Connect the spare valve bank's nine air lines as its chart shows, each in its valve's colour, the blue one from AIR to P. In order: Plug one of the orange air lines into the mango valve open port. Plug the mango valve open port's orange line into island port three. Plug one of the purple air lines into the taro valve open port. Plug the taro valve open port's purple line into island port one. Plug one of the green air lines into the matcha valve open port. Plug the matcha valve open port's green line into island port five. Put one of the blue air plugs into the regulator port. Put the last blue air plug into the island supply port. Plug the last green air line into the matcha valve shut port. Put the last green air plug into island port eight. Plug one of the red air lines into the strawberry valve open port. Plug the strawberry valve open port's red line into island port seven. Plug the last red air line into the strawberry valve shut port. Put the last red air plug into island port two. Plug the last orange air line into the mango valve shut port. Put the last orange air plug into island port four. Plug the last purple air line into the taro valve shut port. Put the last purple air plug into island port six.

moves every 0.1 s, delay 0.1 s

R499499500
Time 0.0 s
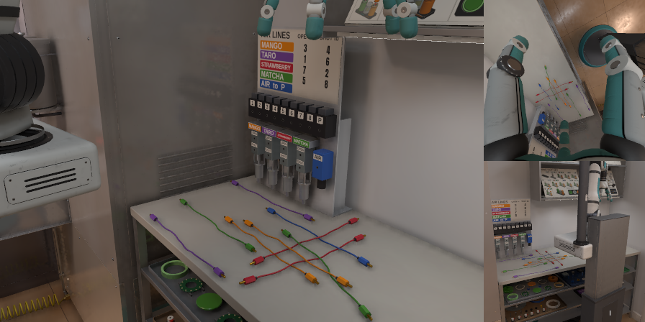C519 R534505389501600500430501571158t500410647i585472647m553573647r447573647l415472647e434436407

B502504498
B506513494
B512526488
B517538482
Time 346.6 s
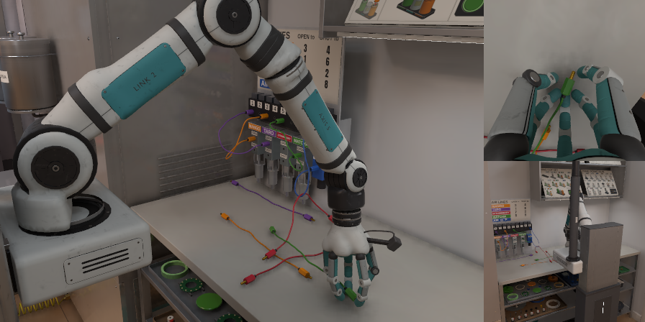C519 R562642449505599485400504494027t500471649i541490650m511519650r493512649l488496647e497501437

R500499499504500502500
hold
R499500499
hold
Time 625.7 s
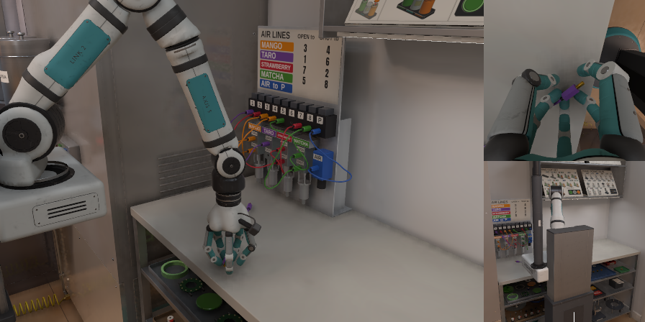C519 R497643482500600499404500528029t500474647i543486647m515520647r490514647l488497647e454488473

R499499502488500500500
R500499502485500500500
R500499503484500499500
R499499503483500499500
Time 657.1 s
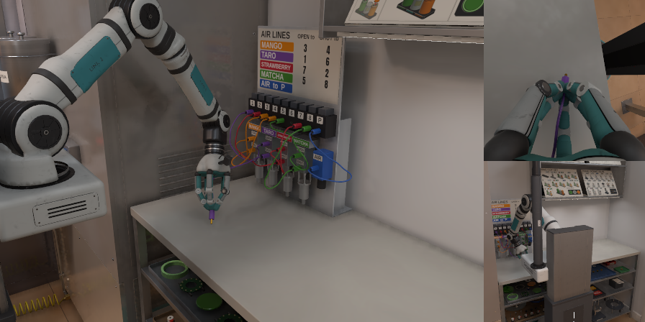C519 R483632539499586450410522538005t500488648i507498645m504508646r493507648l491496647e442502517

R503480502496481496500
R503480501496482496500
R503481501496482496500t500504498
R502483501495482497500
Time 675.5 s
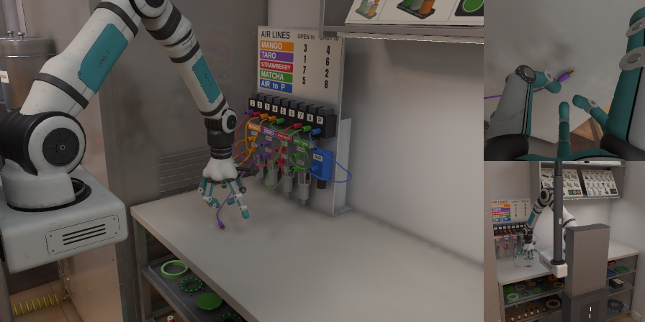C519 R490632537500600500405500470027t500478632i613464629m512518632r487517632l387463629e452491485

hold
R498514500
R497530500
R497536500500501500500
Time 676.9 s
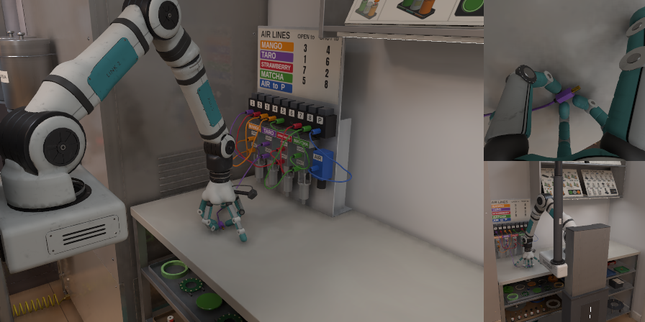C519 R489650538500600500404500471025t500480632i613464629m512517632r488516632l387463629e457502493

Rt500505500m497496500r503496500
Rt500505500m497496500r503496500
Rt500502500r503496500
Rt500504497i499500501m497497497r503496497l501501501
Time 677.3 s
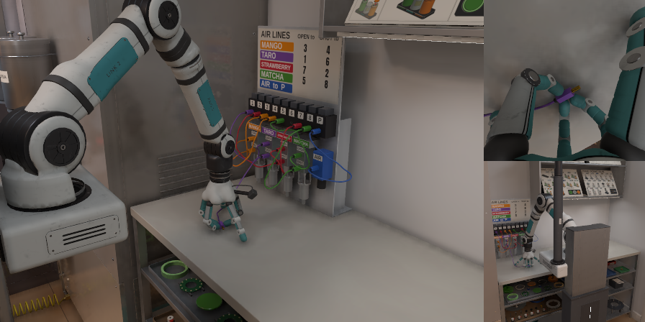C519 R489650538500600500404500471015t500485633i613464629m509513633r491513633l387463629e457502493

Rt500513490i497501503m493490491r507490491l505502505
Rt500517486i494501505m491487488r509487487l506502505
Rt500513489i494502505m494490492r506490491l506502505
R499498499t500513490i494502505l506502505
R499494499i494502505r506489491l506502505
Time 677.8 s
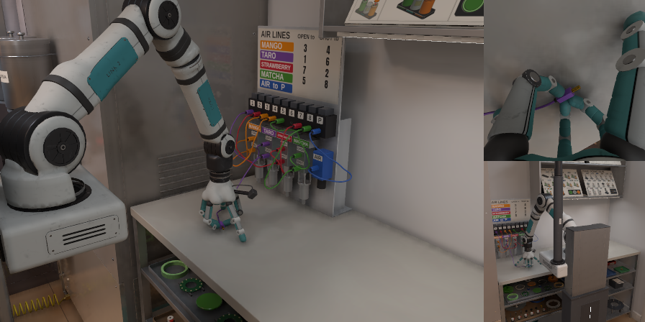C519 R489650538500600500404500471012t500487632i608465633m507512632r493512632l391464632e457502493

R500490498500503500500t500513490i494502504m494489491l506502505
R501488496500509500500i494502504m493488490r507488490l506502505
R502487496500512500500t500514489i494502504l505502504
R502487496500513500500i494502503r507487489l503501502
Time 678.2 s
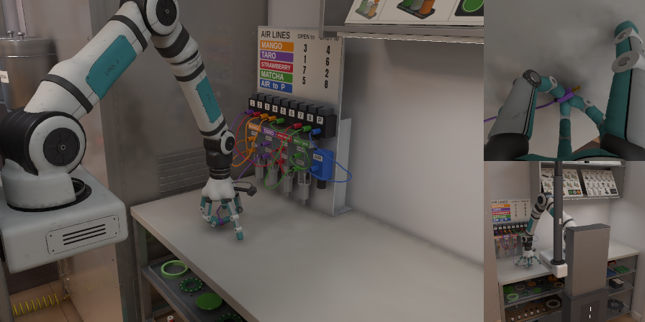C519 R489647538500600500403500477012t500487631i601467639m507512632r493512632l397466638e456499491

R502490497500511500500t500514488i495501503m493487488r508487488l499500499
R501495498t500514488i497501502r508486488l500500499
Rt500515488i498501501m492486488l502501501
Rt500515487i498501501m492486487r508485487l505502503
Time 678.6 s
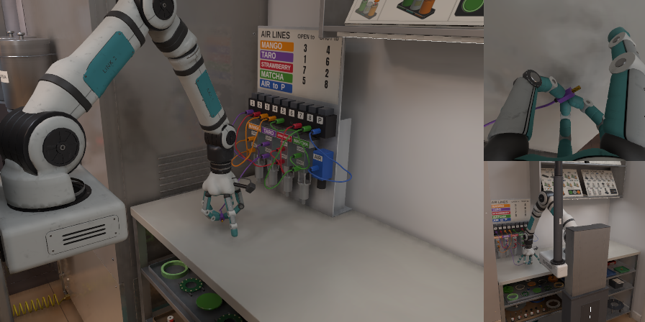C519 R490643537500600500400500492011t500488631i595469642m507513632r493512632l399467639e455497489

Rt500516487r508485486l506502504
Ri493502502l513504506
Ri484505506l510503505
Ri481506507m492485487l519506507
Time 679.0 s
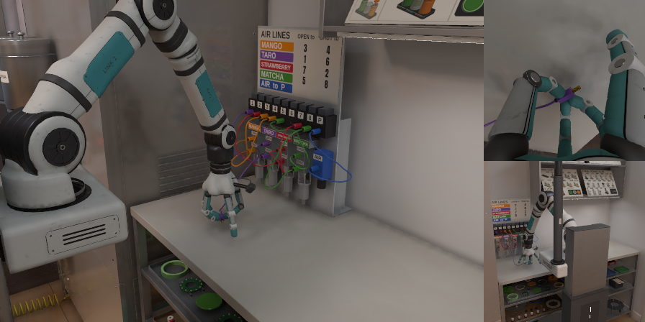C519 R490643537500600500400500491011t500488631i591470644m507513632r493512633l407470644e455497489

Ri481506505l519506506
Ri481506504l519506505
Ri484505502l519506503
Ri487504501l520506502
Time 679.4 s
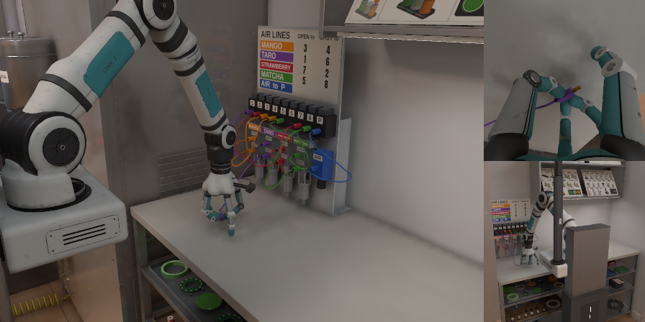C519 R490643537500600500400500491011t500488631i568478651m507513632r494512633l429477651e455497489

Ri490503499l519506501
Rt500514487i492503499m492485486l519506499
Rt500512489i493502498m492484485l519506498
hold
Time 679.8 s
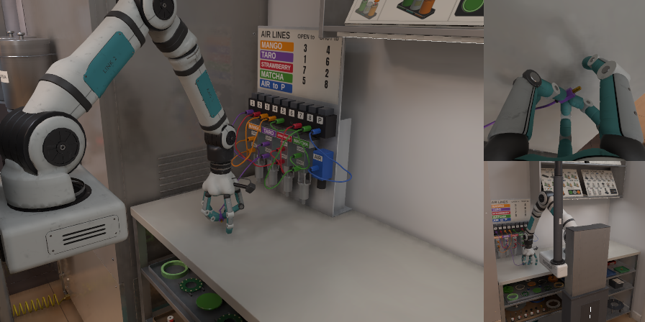C519 R490643537500600500400500491010t500491629i554482651m507513633r494513633l452484653e455497489

hold
Ri494502498r495506499l516505495
Ri494502497r494506499l510504500
Rr488511508l509503500
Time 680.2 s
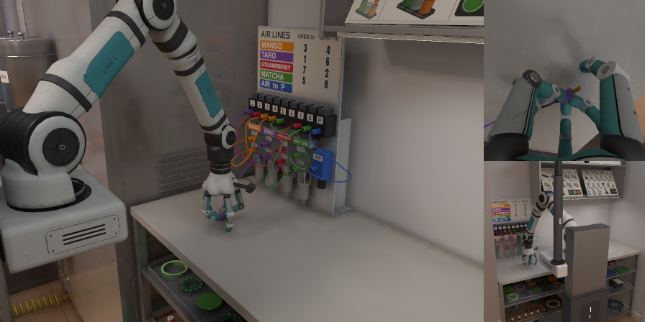C519 R490643537500600500400500491011t500492628i546485649m506514633r492515633l471490649e455497489

Rt500510491r488511507l509503500
Rr496504505l512504497
Rr500501503l512504496
Rr503499502
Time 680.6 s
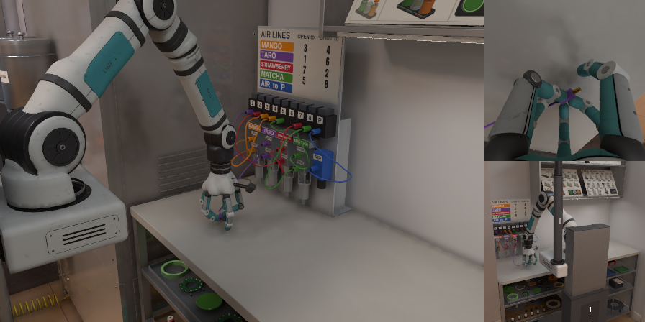C519 R490643537500600500400500491020t500493628i543486647m506514633r481525639l480494649e455497489

hold
Rr502499500l503501499
Rl506502498
Rl508503497
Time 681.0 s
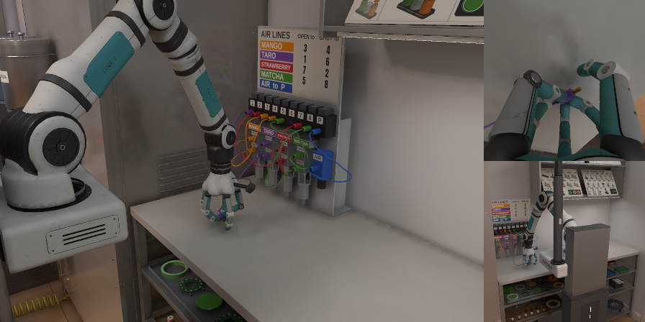C519 R490643537500600500400500491018t500493628i543486647m506514633r484524641l486495647e455497489

Rl510503496
Rr504493501
Rl511503494
Rr504493501l511503493
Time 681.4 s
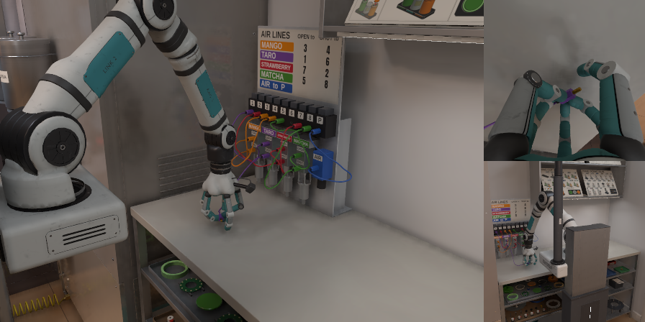C519 R490643537500600500400500491017t500493628i543486647m506514633r485522642l488496648e455497489

Rr504493500l510503493
Rr504493500
Rr504493500
hold
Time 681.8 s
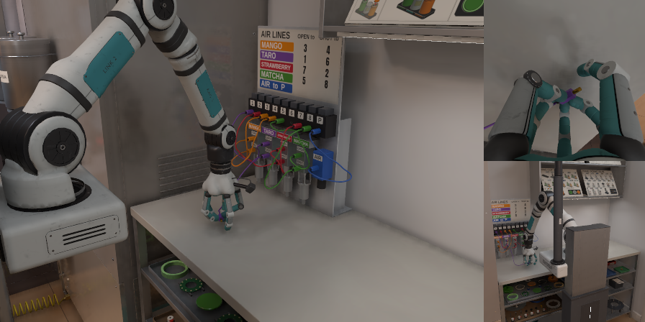C519 R490643537500600500400500491011t500493628i543486647m506514633r489515644l488496647e455497489

hold
hold
hold
Rt500495503m505506499r500499502l501501500
Rt500484514m511510507r501497502
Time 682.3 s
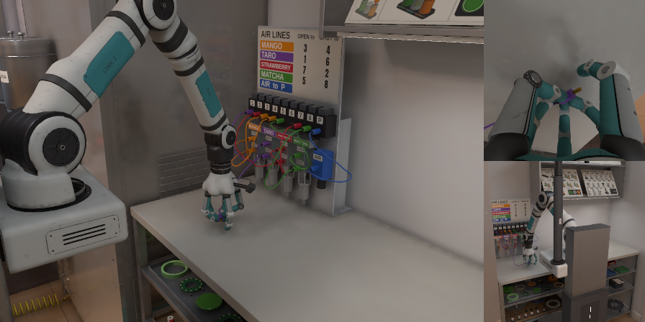C519 R490643537500600500400500491009t500493628i543486647m506514633r491512644l488496647e455497489

Rt500481515m514510508l502501499
Rt500483512m510508506r500498501l503501499
Rt500495505m501501503r499501500l501500500
Rt500503501m497498503r499502500
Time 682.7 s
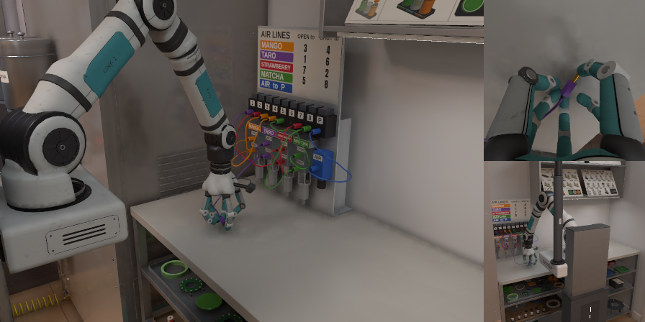C519 R490643537500600500400500491030t500475642i543486647m519524640r492511647l489497647e455497489

Rt500506498l499500500
Rt500505498
hold
Rm499500500
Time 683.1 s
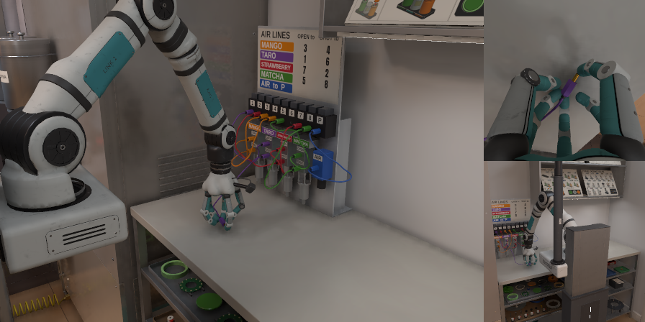C519 R490643537500600500400500491027t500479642i543486647m516522643r491513647l488496647e455497489

hold
Rt500498502m499499502
Rt500494505m497495502
Rm498496502
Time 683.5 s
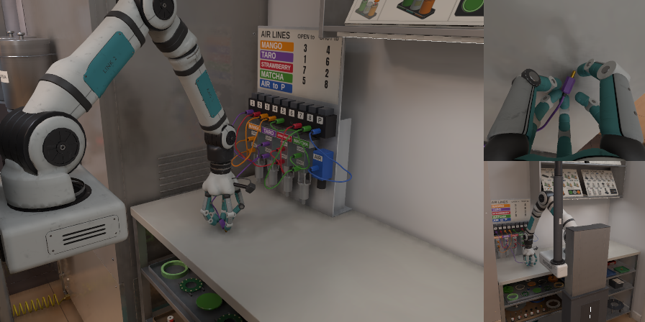C519 R490643537500600500400500491027t500478643i543486647m515522644r491513647l488496647e455497489

Rt500497502m500498502
hold
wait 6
R499498499497500499500
R499498499493500497500
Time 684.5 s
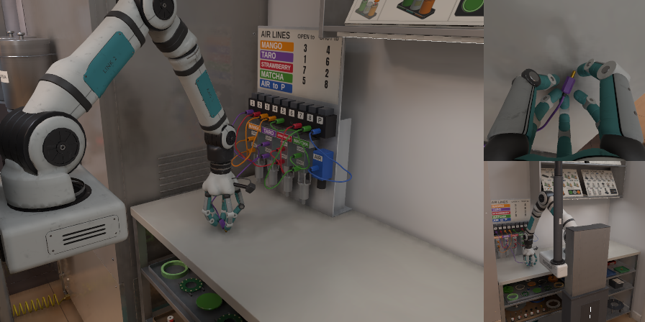C519 R490643537500600500400500491028t500474647i543486647m515520646r491513647l488496647e455497489

R499499500489500495500
R500499501486500494500
R500498501485500493500
R499498500485500493500
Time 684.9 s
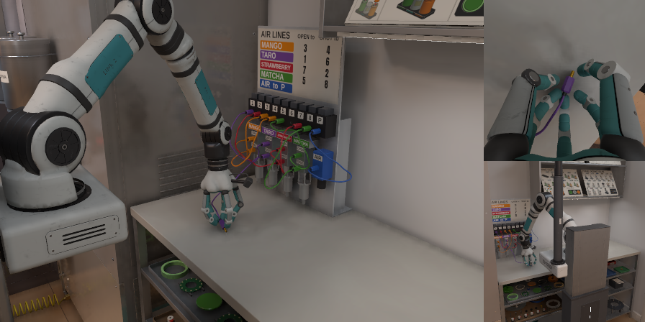C519 R489643537506599485401505491028t500474647i543486647m515520646r491513647l488496647e453500494

R499499500485500494500
R500499500485500494500
R499499500484500493500
R499500500485500493500
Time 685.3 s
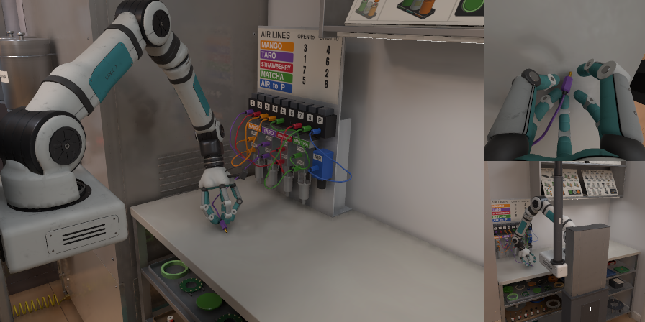C519 R490642537515592463401512489028t500474647i543486647m515520646r491513647l488496647e450507501

R499500501487500494500
R499500500488500495500
R499500499490500496500
R499500499493499497500
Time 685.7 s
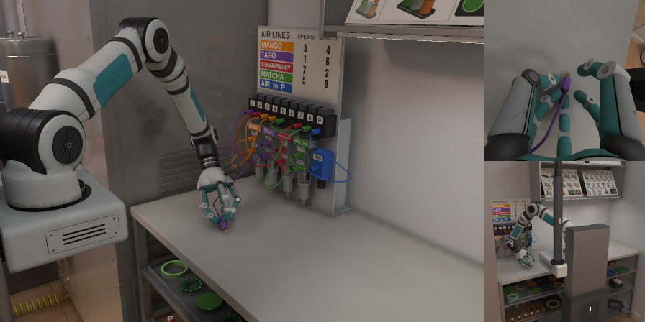C519 R489642537523580445403519486028t500474647i543486647m515520646r491513647l488496647e447517509

R500499499
R500499499499500499500
hold
hold
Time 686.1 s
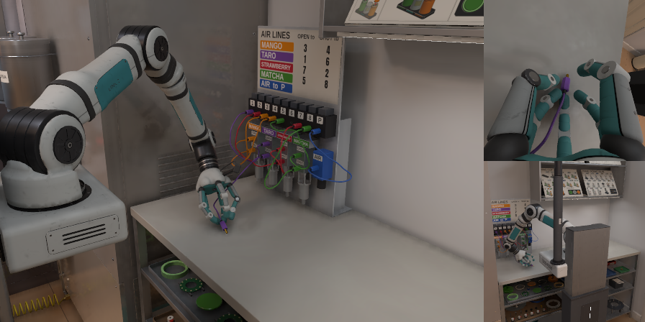C519 R489642537526575439403521484028t500474647i543486647m515520646r491513647l488496647e447520511

hold
Rt500510500i490504500m495493500
Rt500512500i492503502
Ri492503502m495493500
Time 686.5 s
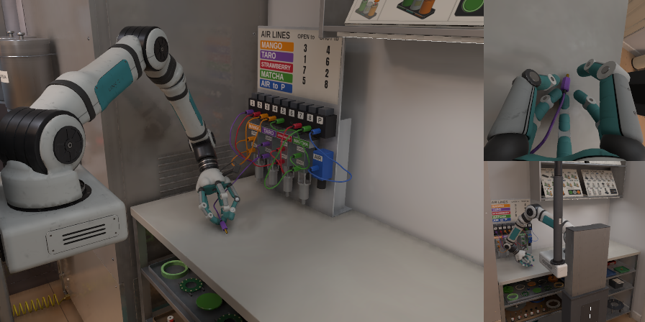C519 R489642537526575439403521484026t500476647i541486647m514518647r491513647l488496647e447520511

Ri492502502m495493500
Ri492502501m495493500
Ri492502501m495494499
Ri492503501m497497499
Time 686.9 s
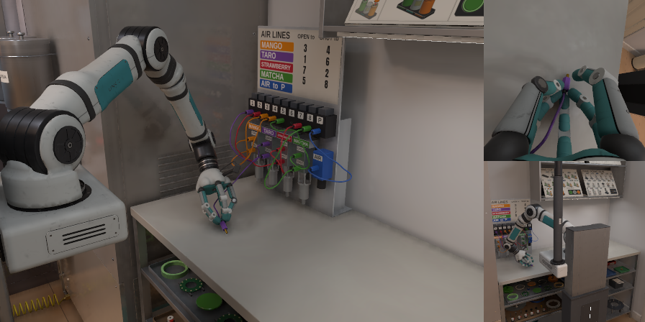C519 R489642537526575440403521484013t500486647i531490649m508510647r491513647l488496647e447520511

Ri492503501
Ri490503499m499499500l501500500
Ri488504497m498498500
Ri487504496m498497500
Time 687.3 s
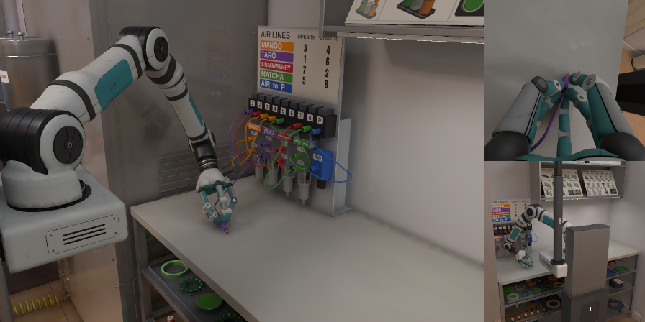C519 R489642537526575440403521484010t500486647i522493650m505507647r491513647l488496647e447520511

Ri487504495m497497499
Rt500506500i493502498m499499499r505493499l510503496
Ri492503496m498497496r506492497l513504494
Rm499497497r506491497
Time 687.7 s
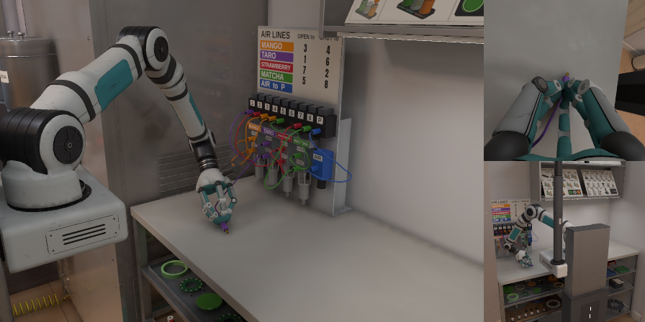C519 R489642537526575440403521484008t500487647i511496648m504507647r491512647l488496648e447520511

Rr506492496l511504494
Rr507488493
Rr506490494
Rr504493496
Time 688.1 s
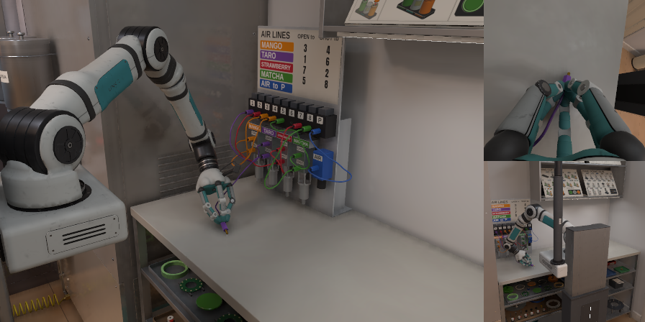C519 R489642537526575440403521484004t500488648i511497647m504507647r494509647l491496647e447520511

Rr504494496
hold
Rr503495496
hold
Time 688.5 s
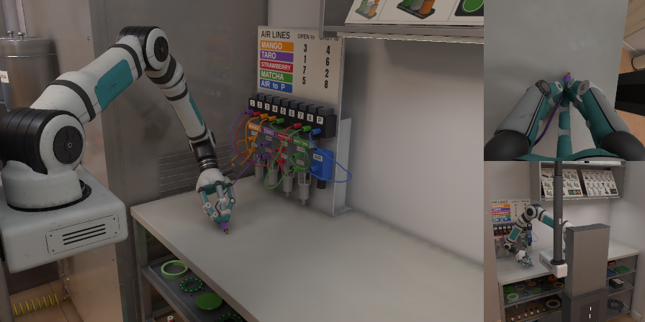C519 R489642537526575440403521484005t500488648i510496647m504507647r494509647l491496647e447520511

Rr503494497
hold
R500497499
R499491499500496499500r504494496
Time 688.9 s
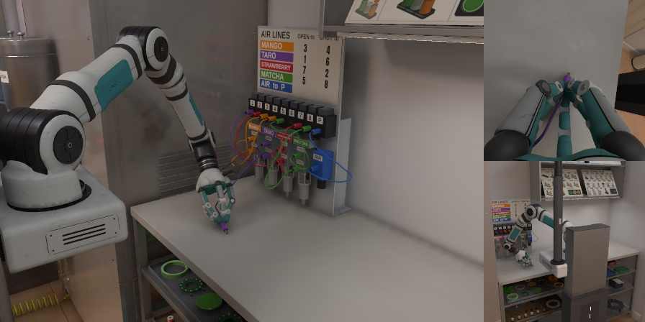C519 R489642537526575440403521484005t500489648i510497647m504507647r494509647l491496647e447520511

R498484499500492497500
R497476500499487495500
R498471500499484494500
R499471500498483494500
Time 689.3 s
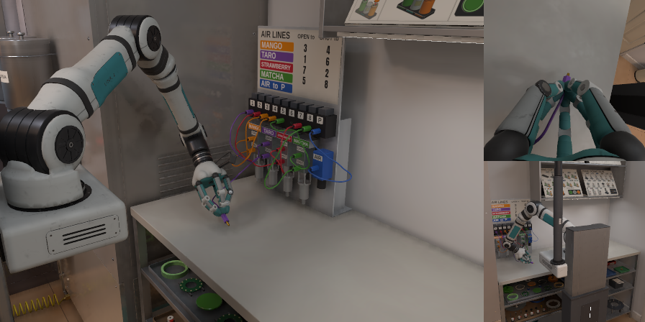C519 R489634538539573444408525470005t500489648i510497647m504507647r494510647l491496647e443514509

R500474500498482494500r503494497
R500477500498482494500
R501477500497482494500
R502478499497482495500
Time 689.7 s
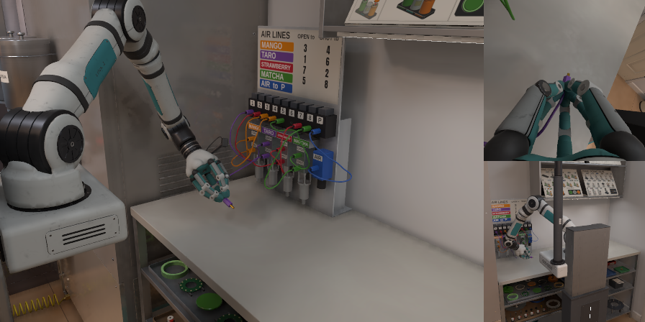C519 R490624538559567455422532446005t500489648i510496647m504507647r494510647l491496647e436504505

R502478499497482495500
R502478499497482495500
R503479500498482495500
R504480500498482495500
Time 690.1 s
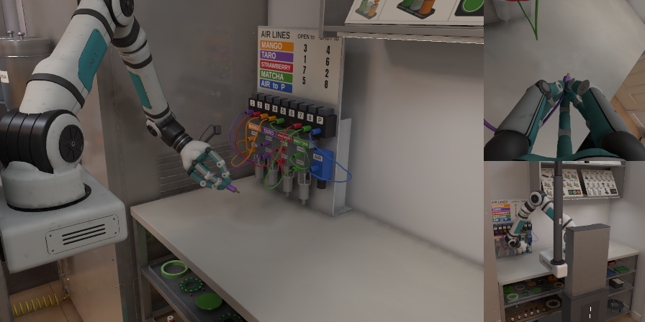C519 R491614539574561471443534426005t500489648i510496647m504507647r494509647l491496647e431495499

R505480501497481495500
R506480502497481495500
R506481502498482495500r504494496
R508481503498482496500
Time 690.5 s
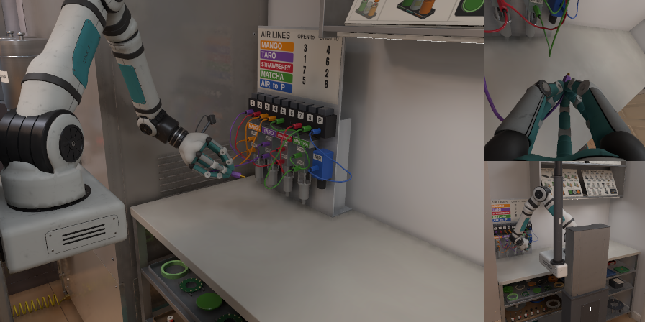C519 R494605541584554491468534411005t500489648i510496647m504507647r494509647l491496647e429488492

R509481504497482496500
R510481505497482495500
R511482506498481495500
R512482506497481495500
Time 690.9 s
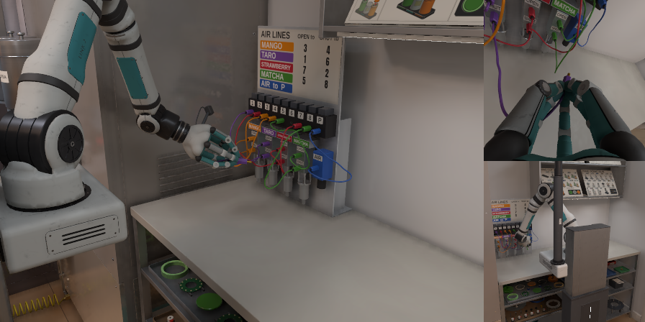C519 R498597545587548512496531405005t500489648i511496647m505507647r494510647l491497647e429482484

R512482506497482495500
R513481507497482495500
R514481508496482494500
R515481509496483494500
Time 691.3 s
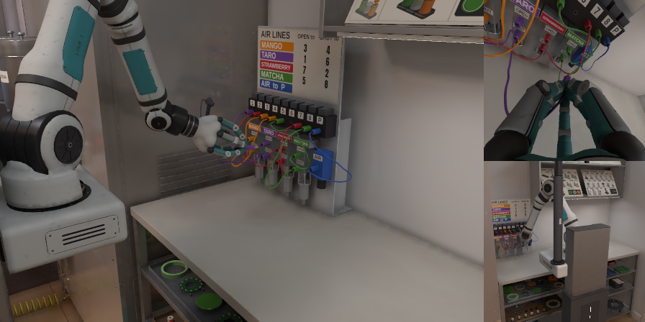C519 R504590549584543534525525406005t500489648i511496647m505507647r494510647l491497647e431478476

R518481511496483493500
R525480516496484492500
R531482520497486492500
R533488522499492494500
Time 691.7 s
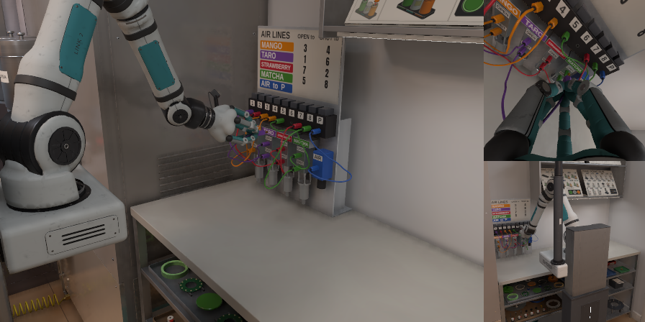C519 R513581556578537551549515414005t500489648i511496647m505507647r494510647l491497647e434476471

R532495522501498496500
R526498518502500498500
R519499512503501499500
R509498506502501499500
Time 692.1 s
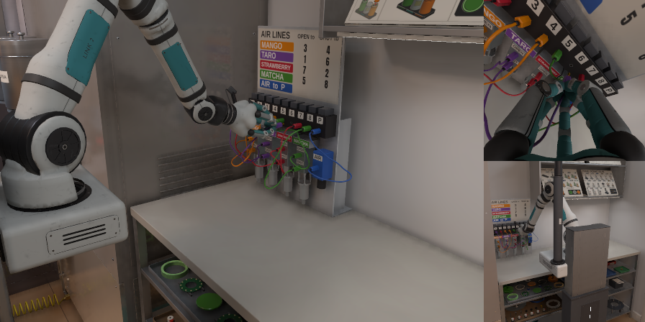C519 R526580565577533554553513416005t500489648i511496647m505507647r494510647l491497647e441480476

R502498501
hold
hold
hold
R502500500
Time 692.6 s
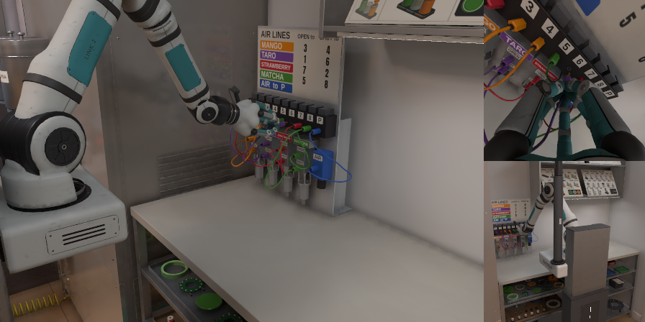C519 R528579566578531554553513416005t500489648i511496647m505507647r494510647l491497647e443482477

R504500502500500501500
R505500503499500501500
R505499503
R504499502
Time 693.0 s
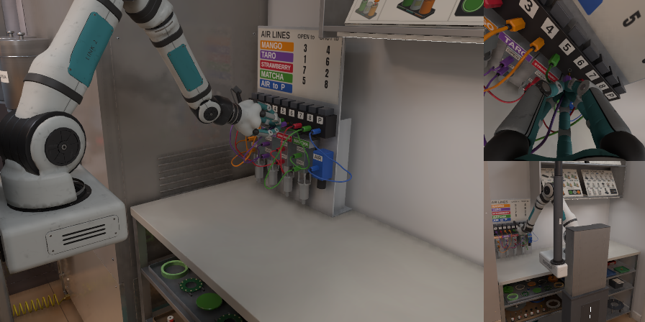C519 R529580568578533554553513416005t500489648i511496647m505507647r494510647l491497647e444483478

R504499501
R504499501
R503499501
R504499502500500501500
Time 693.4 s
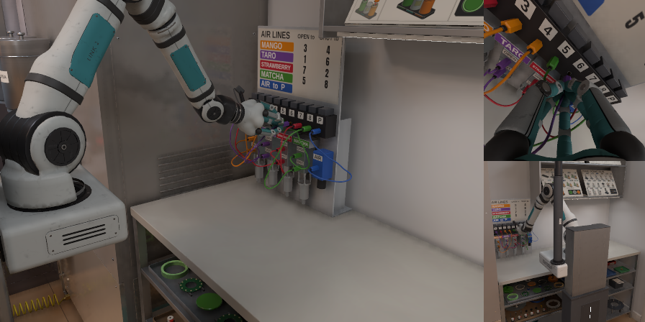C519 R531580569578533554553513416005t500489648i511496647m505507647r494510647l491497647e445484479

R505499502
Rr505491495
R502498500r504492496
Rr504494497
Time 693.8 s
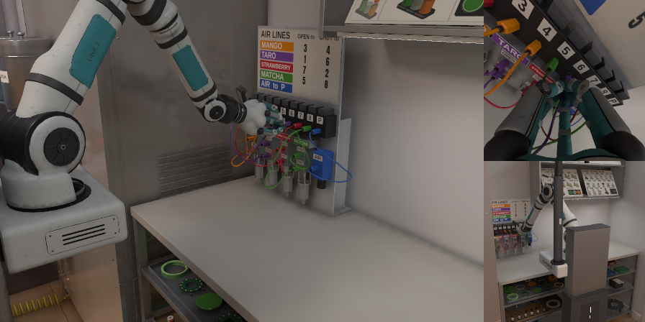C519 R532580570577534554552513416005t500489648i510496647m504507646r494509647l491497647e445484479

hold
R502498500
R504497502
R507497504500500500500
R508498505r505492495
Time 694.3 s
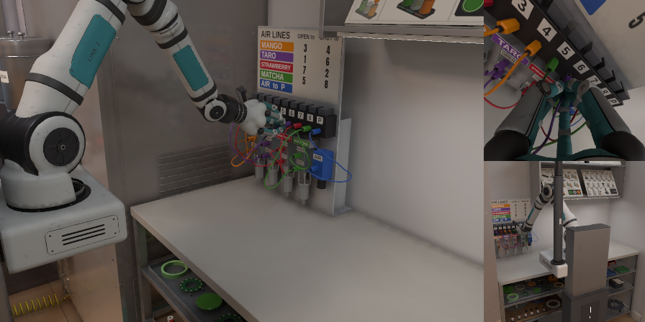C519 R533580570577534554552513416005t500489648i510496647m504507646r494509647l491496647e445484479

R509497505500500501500m497493496r508488492
R511498507m496490493r507490493
R512498508500500501500m495487491r506491494
Rm496491495r509487491
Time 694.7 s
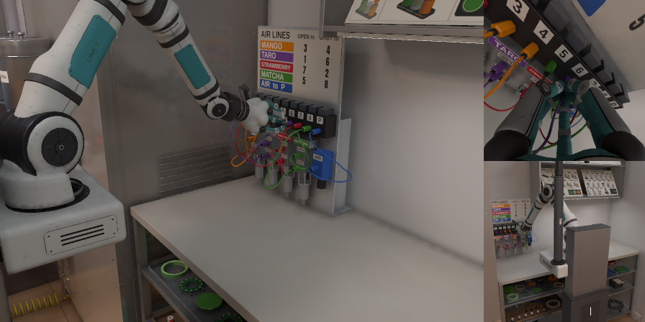C519 R535579572577535553552513416004t500488648i510496647m504507646r494508647l491496647e446485480

Rm494489493r510486489
Rm494488493r508489492
Rr505494495
Rr504495496
R505499503
R501500501
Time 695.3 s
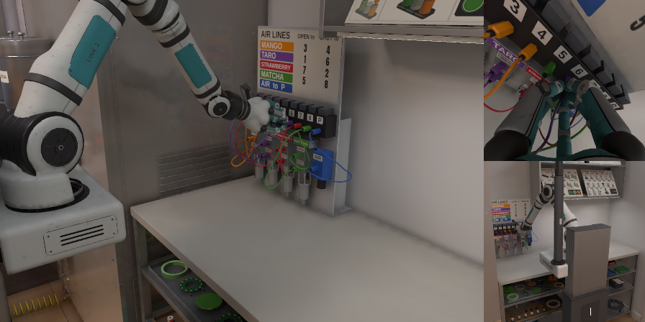C519 R535579572577536553552513415004t500488648i510496647m504506645r493508647l491495647e446485480

R498500498m498496498r505493496
R496500496m496494496r508489493
Rm497496497r506492495
Rm498497497r504494496
